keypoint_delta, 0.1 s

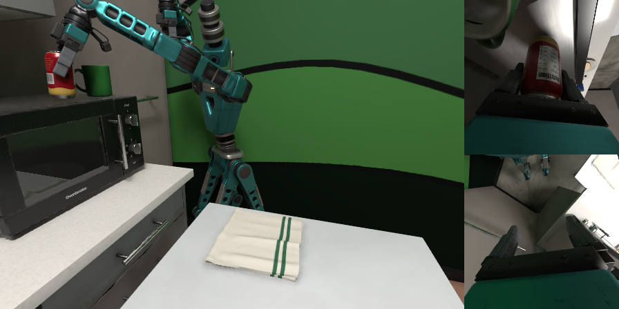R -262 -103 1164, 0 100 0, 45 0 -89, 94. L -478 0 735, -38 86 -34, 67 0 -75, 69. Camera 1259, 0 31 95, 100 0 0

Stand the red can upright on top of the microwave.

R501500500 L501501501493500507506500492
